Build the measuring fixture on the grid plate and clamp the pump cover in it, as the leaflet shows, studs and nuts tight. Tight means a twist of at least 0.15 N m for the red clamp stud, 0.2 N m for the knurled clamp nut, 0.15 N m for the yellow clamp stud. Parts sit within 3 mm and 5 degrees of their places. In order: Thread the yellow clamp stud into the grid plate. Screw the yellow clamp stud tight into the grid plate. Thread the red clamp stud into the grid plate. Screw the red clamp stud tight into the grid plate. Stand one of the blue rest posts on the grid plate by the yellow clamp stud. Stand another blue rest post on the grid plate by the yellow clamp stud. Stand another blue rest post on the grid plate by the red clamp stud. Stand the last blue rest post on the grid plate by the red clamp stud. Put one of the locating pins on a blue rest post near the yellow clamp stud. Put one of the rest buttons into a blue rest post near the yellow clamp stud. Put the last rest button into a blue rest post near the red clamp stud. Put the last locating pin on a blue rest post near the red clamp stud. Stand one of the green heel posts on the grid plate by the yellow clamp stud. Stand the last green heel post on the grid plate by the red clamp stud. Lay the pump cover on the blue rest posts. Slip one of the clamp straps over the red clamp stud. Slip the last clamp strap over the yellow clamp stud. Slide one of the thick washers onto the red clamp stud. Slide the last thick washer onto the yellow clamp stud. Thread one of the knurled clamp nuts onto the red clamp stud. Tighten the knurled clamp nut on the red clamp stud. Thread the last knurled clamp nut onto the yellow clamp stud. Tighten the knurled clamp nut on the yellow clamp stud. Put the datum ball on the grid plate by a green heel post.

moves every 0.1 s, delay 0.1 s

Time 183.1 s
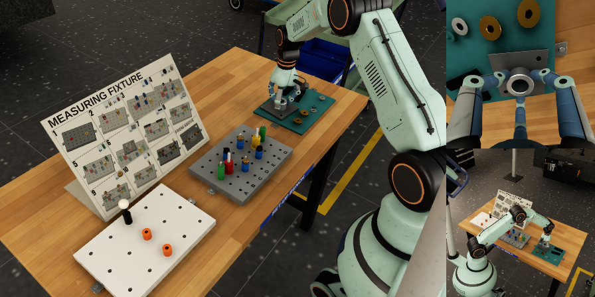C543 R550686508500600500401500485039t500472646i523513646m475514646e569574439

hold
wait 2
R499496500
R499490500
R497477496
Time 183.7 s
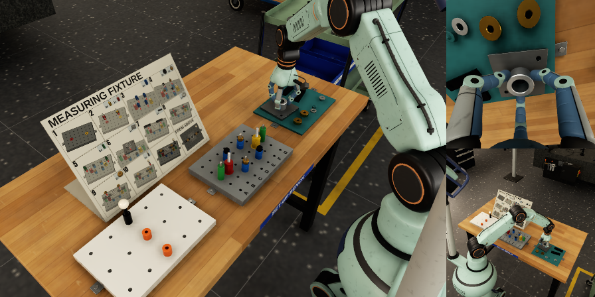C543 R550686508500600500401500485039t500473646i523513646m476514646e569574439

R495464488
R489458478
R484463467499499500500
R478471459499497500500
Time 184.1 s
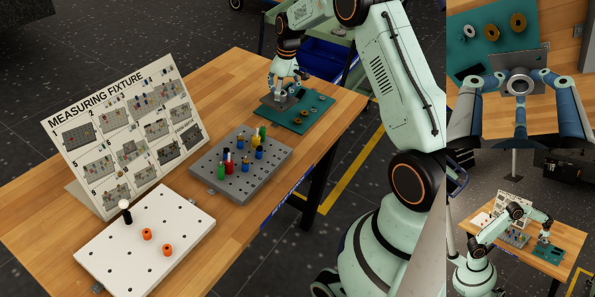C543 R547673503500600500401500485038t500473646i523513646m476514646e569565432

R475479455500496500500
R474485453500496500500
R474488451499496500500
R474490450499496500500
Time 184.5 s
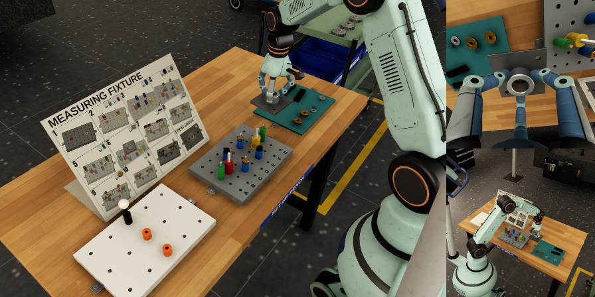C543 R537663485500600501402500481038t500473646i523513646m476514646e567553418

R475490451499496500500
R474491451499496500500
R474492451499496500500
R474497451499497500500
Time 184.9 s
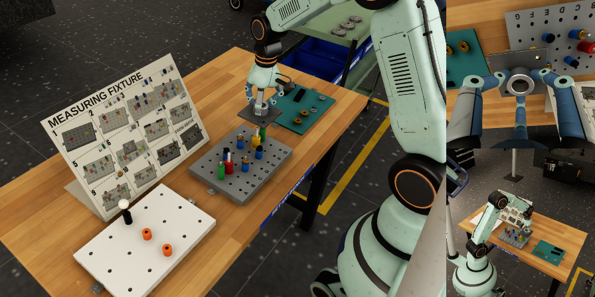C543 R524659461500600500403500474038t500473646i523513646m476514646e565544402

R476505453499498500500m528482483
R481513462
R489520478
R495520490
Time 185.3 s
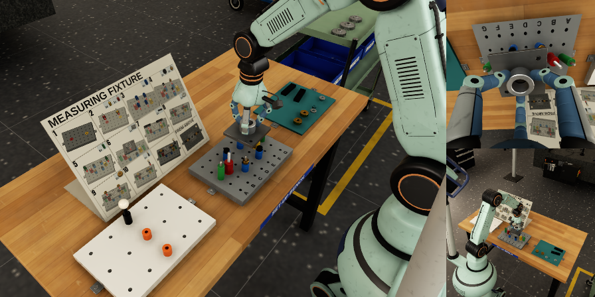C543 R514662443500600500404500471038t500473646i523513646m476514646e561544397

R498512497
R499504500
R500501500
hold
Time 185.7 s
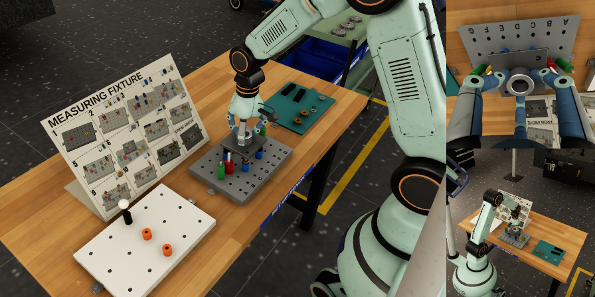C543 R513667442500600500404500472038t500473646i523513646m476514646e559545398

hold
hold
R500499500500501500500
R500500500500503500500
R500501500
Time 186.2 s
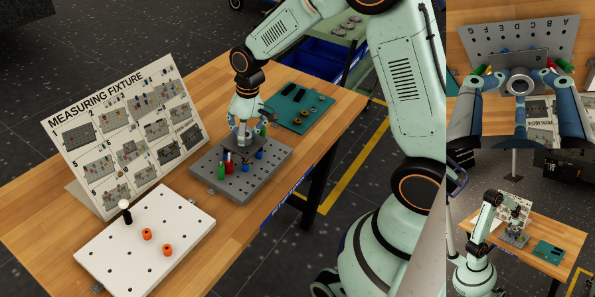C543 R513667442500600500404500473038t500473646i523513646m476514646e559545398

R500502500500501500500
R500504500
R500504500
R500504500
